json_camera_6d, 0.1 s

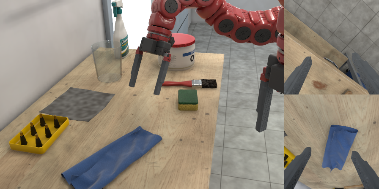R 7 -22 874, -26 96 10, 78 26 -56, 80. L 233 71 498, 5 88 47, 49 39 -78, 80. Camera 529, -4 -88 -47
{"right": {"position": [0.007, -0.022, 0.874], "rotation": [0.567, 0.070, 0.821, 0.783, 0.264, -0.563], "gripper": 0.080}, "left": {"position": [0.233, 0.071, 0.498], "rotation": [0.872, -0.268, 0.410, 0.487, 0.393, -0.780], "gripper": 0.080}}

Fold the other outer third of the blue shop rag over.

{"right": {"position": [0.007, -0.017, 0.873], "rotation": [0.588, 0.074, 0.805, 0.764, 0.276, -0.583], "gripper": 0.080}, "left": {"position": [0.233, 0.071, 0.498], "rotation": [0.872, -0.267, 0.411, 0.488, 0.394, -0.779], "gripper": 0.080}}
